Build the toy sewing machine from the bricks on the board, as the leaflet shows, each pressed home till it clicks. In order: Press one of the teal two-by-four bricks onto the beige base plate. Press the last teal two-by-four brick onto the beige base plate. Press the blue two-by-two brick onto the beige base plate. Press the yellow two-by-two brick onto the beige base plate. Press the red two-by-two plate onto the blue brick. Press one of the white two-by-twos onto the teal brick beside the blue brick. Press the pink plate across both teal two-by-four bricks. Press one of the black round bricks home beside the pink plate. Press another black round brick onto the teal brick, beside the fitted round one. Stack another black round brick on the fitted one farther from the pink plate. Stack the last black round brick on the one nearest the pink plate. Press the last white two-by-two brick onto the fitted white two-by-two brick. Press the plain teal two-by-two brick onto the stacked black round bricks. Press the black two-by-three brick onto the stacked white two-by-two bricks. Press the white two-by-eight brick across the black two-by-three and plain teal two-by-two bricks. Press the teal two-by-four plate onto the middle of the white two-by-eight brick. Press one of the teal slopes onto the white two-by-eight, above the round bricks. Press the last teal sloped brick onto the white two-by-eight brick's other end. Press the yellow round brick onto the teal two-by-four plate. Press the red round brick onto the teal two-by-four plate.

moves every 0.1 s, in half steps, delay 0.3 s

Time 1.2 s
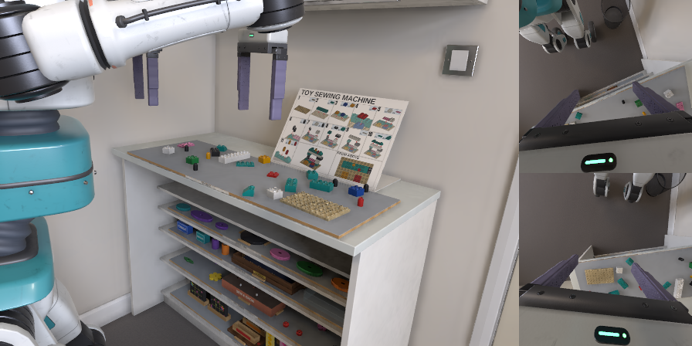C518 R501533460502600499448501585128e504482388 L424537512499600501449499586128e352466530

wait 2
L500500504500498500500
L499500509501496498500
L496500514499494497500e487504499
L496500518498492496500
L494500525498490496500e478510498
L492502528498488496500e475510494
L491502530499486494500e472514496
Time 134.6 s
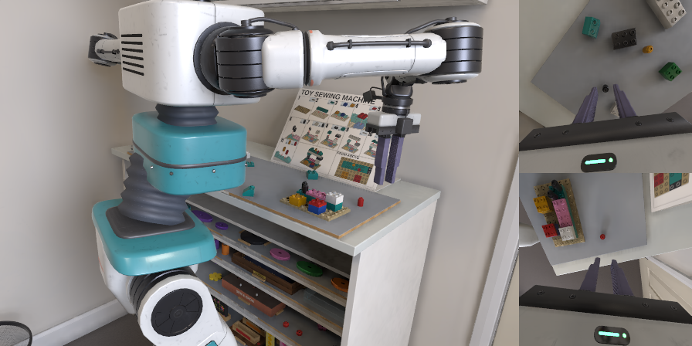C518 R586575477499600498587502550026e574498404 L434590610500600499518499402038e380506559

R559500473499486497500e499496497 L498512499
R546498479498490499500 L497512501
R532498487500492500500 L497508501
R521500492 L500504500
R512502496
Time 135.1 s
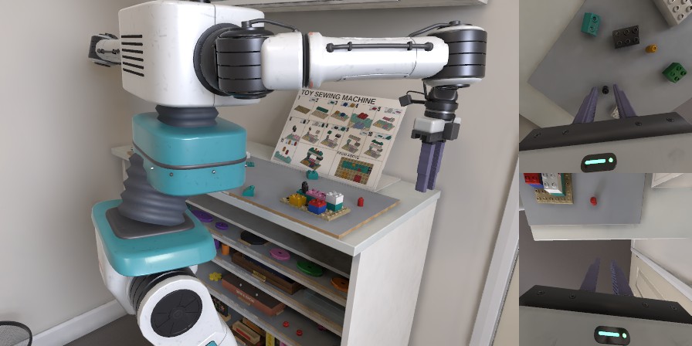C518 R604575470499600498577502563026e575500402 L434593610500600499519499402038e381506559

L500502500
R500500500
hold
L500500500500500500462
hold
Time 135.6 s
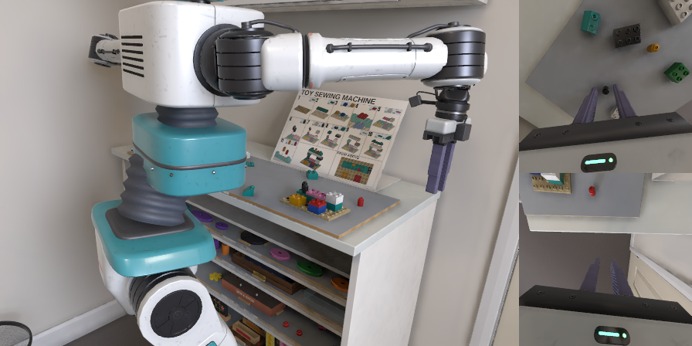C518 R608575468499600498576502565026e575500403 L434594610500600499519499402038e381507559

hold
hold
hold
hold
hold
hold
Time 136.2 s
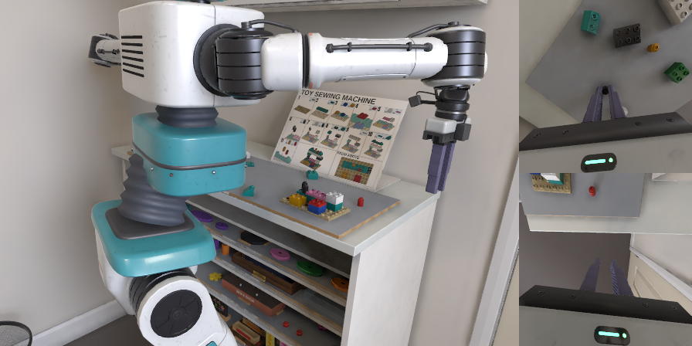C518 R608575468499600498576502565026e575500403 L434594610500600499519499402014e381507559

R500496500e501494498 L500496500e499492502
R500482500e501480498 L500482500e499478502
R500466500e500464500 L500466500e500462500
R500456500e500456500 L500456500e500454500
R500454500e500454500 L500454500e500452500
R500460500e500460500 L501460498e500458500
R500474500 L500474500
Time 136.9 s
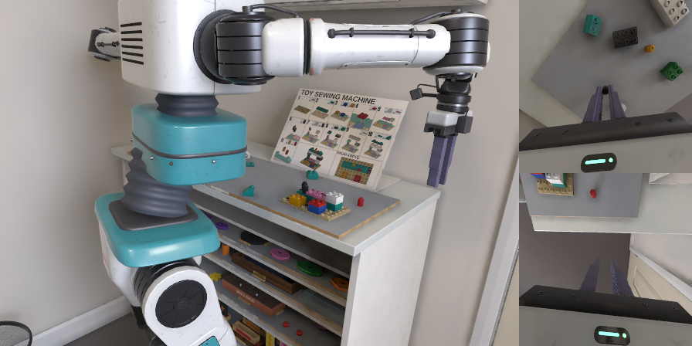C518 R608569468499600498576502565026e575495403 L434589610500600499519499402014e381502559

hold
hold
hold
hold
hold
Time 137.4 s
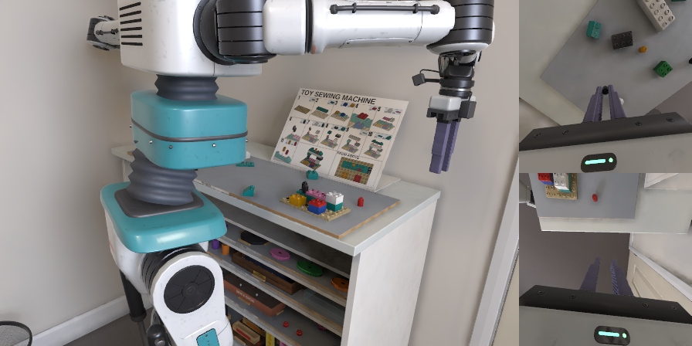C518 R608562468499600498576502565026e575487403 L433581610500600499519499402014e381494559

L506500494
L513498487500502500500
L522496476500504500500
L530496464500506500500
L540496452500508500500
L550496444498510499500
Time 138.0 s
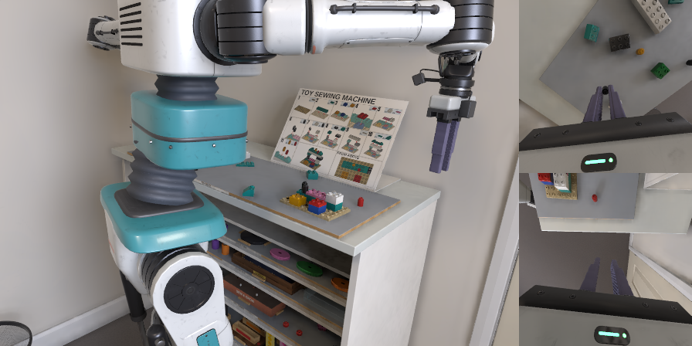C518 R608562468499600498576502565026e575487403 L436581608500600500518500402014e381494559

L558496437498514499500
L565496430498516499500
L566494428500518500500
L566492428498520499500
L566492428498520499500
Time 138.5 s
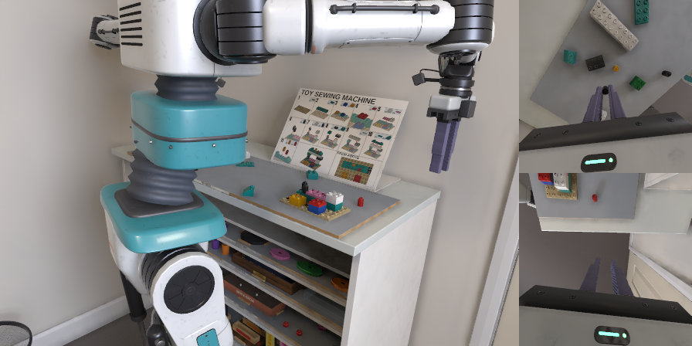C518 R608562468499600498576502565026e575487403 L449580593500600500508500400014e382493561

L566494428498520499500
L569494428500520500500
L573494425500522500500
L571496424498522499500e583500540
L568496422498522499500
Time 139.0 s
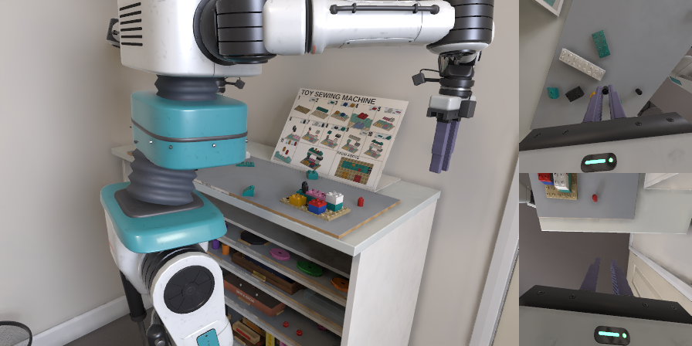C518 R608562468499600498576502565026e575487403 L468578573500600500489500401014e392493568

L568494425498522499500e599496531
L568494425498522499500
L570492426498522499500
L569494423498522499500
L570494426498522499500e617496498
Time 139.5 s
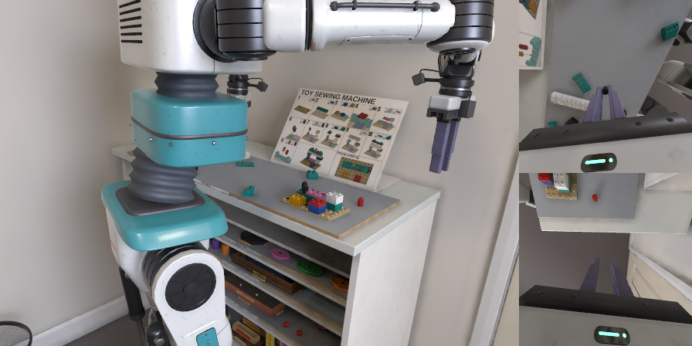C518 R608562468499600498576502565026e575487403 L489576549500600500466499406014e422493580

L567494427500522500500
L568494429500520500500
L568496429498520499500
L566496428498520499500
L567496427499518497500
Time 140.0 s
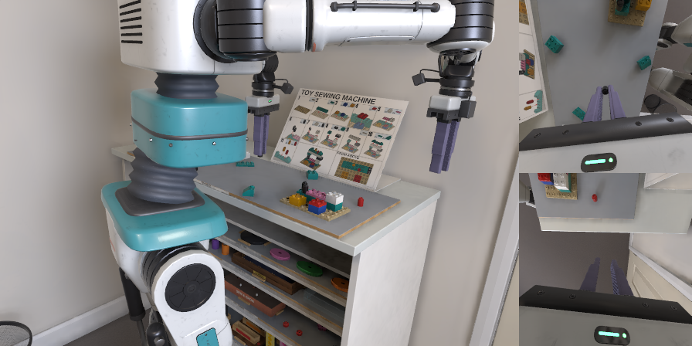C518 R608562468499600498576502565026e575487403 L506575530499600500449499414014e448493580

L568496425499516497500e593498450
L565498427498516499500
L560498434498514499500
L552502443499510497500
L539516461499508497500
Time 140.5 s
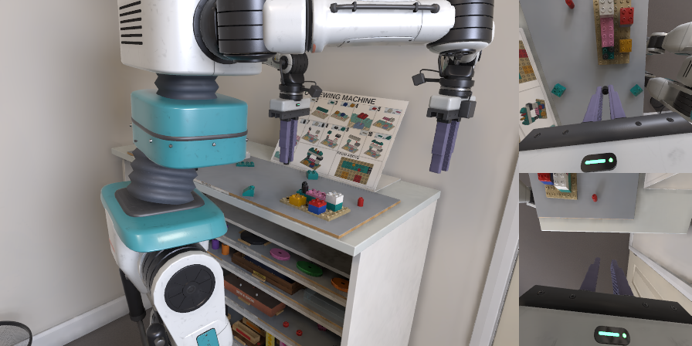C518 R608562468499600498576502565026e575487403 L525574510499600500435499424014e476494569

L524528477
L511526490
L502518497
L500510500
hold
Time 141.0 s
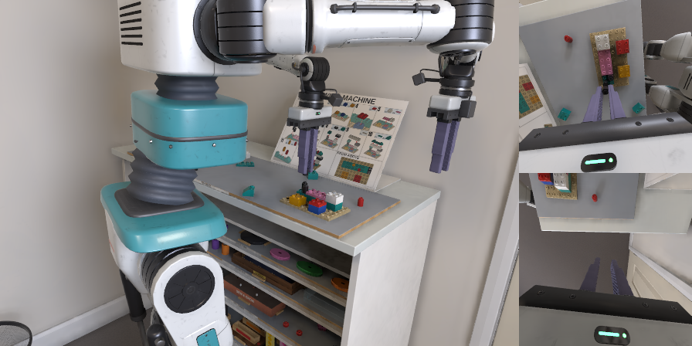C518 R608562468499600498576502565026e575487403 L536578498499600499429499430014e490497558

hold
hold
L498504499
L498506499
L501508498
L501508498
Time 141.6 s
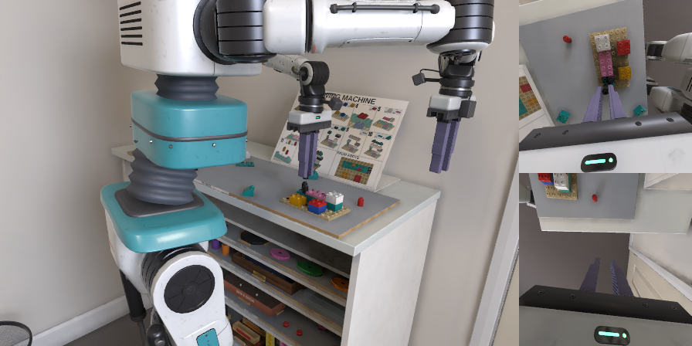C518 R608562468499600498576502565026e575487403 L536580498500600499429499430014e491498558

hold
hold
L500500500
hold
hold
L500496500
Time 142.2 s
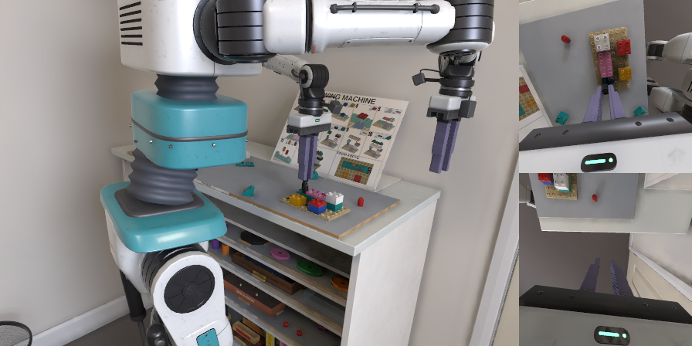C518 R608562468499600498576502565026e575487403 L536581498500600499429499430014e491499557

L501492498
hold
hold
L500498500
hold
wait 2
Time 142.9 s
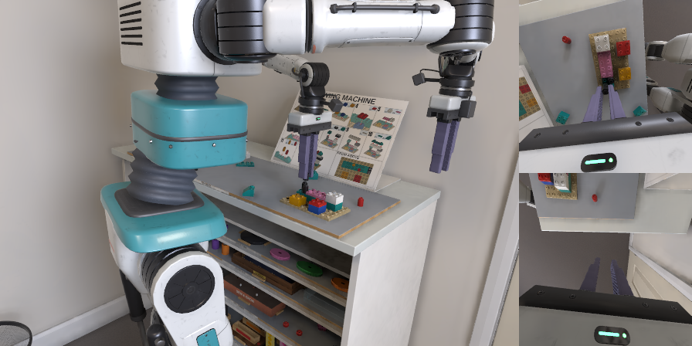C518 R608562468499600498576502565026e575487403 L536580498500600499429499430014e491499557

L499504502
L499506502
L499506502
L499506502
hold
hold
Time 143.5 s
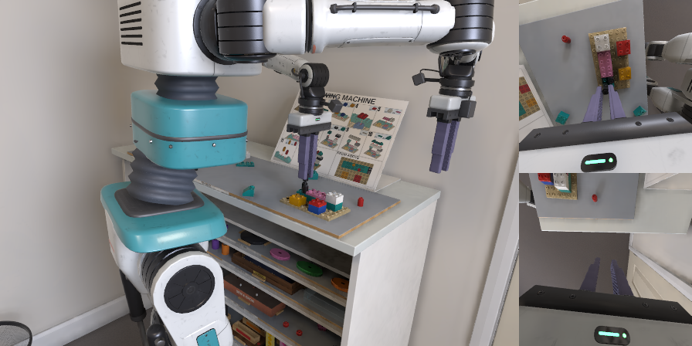C518 R608562468499600498576502565026e575487403 L536581498500600499429499430014e491499557

hold
L500502500
L500508500
L500512500
L500514500
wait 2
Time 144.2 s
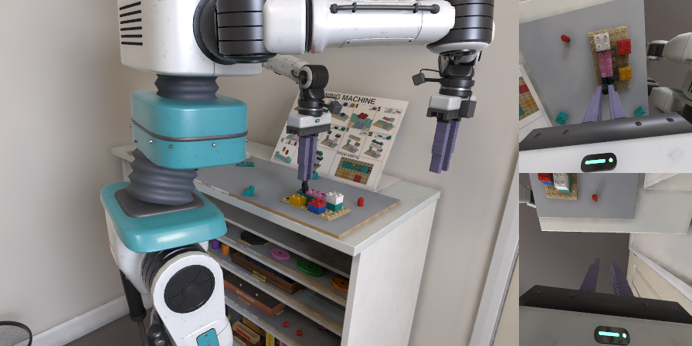C518 R608562468499600498576502565026e575487403 L536582498500600499429499430014e491500557

hold
hold
L498512499
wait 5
L498510499
L498506499
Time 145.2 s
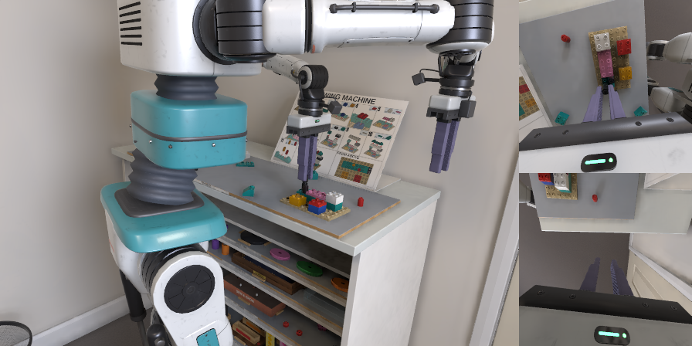C518 R608562468499600498576502565026e575487403 L536582498500600499429499430014e491500557

L498504499
hold
L498502499
hold
hold
L501502498
hold
L499502497
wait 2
L500504500
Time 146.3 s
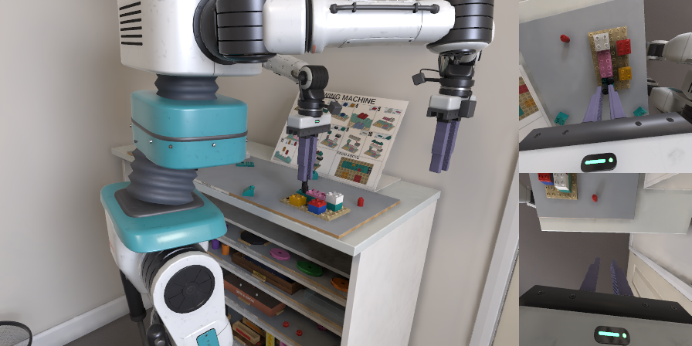C518 R608562468499600498576502565026e575487403 L536582498500600499429499430014e491500557

hold
L500502500
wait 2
L500504500
L500508500
L500510500
L500508500
L500510500
